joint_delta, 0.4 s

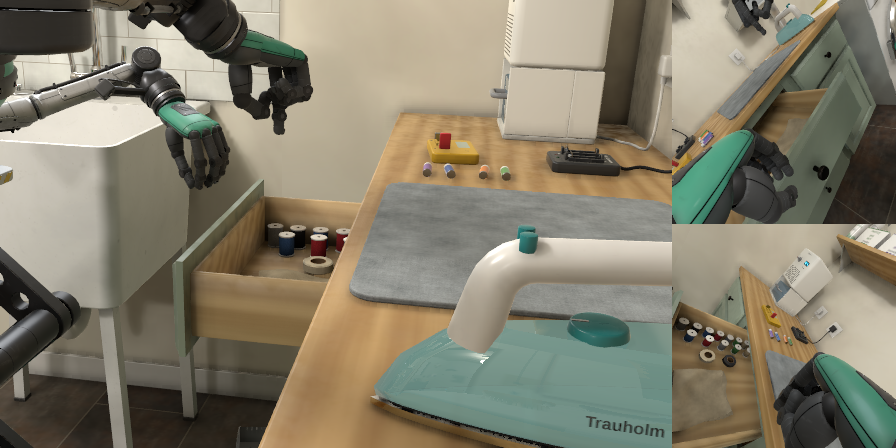R joints 97 15 -91 113 -134 56 -126, 405 186 300, 22 16 -96, 52 82 26, 0, tips 21 44 80, 17 48 124, 6 44 74, -10 40 67, -22 39 60. L joints -34 10 65 124 88 -89 -68, 206 446 149, 18 -8 -98, -84 51 -19, 13, tips 16 -34 123, 21 -60 125, 4 -64 125, -12 -63 122, -28 -65 109. Torso joints 241. Camera 607 -720 471, -13 94 -31, 99 15 3

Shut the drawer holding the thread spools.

R500500500500500501500500t500500500i500500500m500500500r500500501l500500500 L509452445438451582437491t500491498i500505499m500504499r500500500l500500500
